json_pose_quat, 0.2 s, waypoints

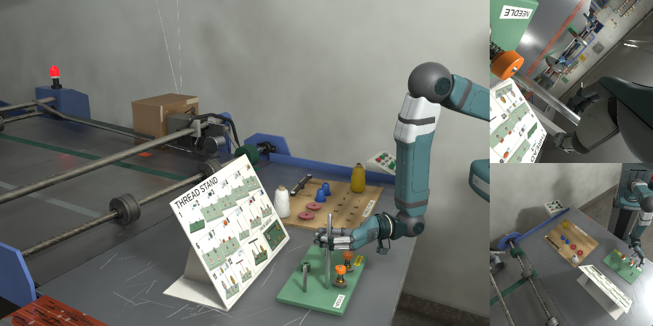R 619 49 169, 88 -48 0, 48 88 6, 34, tips 15 22 124, 24 71 126, 7 72 126. Base. Camera 1010 1162 757, -17 -93 -32, -98 18 -2
{"arm": {"position": [0.619, 0.049, 0.169], "rotation": [0.690, 0.196, 0.680, -0.153], "gripper": 0.034, "thumb": [0.015, 0.022, 0.124], "index": [0.024, 0.071, 0.126], "middle": [0.007, 0.072, 0.126]}, "base": [0.000, 0.000, 0.000]}

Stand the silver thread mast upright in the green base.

{"arm": {"position": [0.598, 0.060, 0.164], "rotation": [0.695, 0.198, 0.679, -0.132], "thumb": [0.016, 0.022, 0.124]}, "base": [-0.001, 0.000, 0.000]}
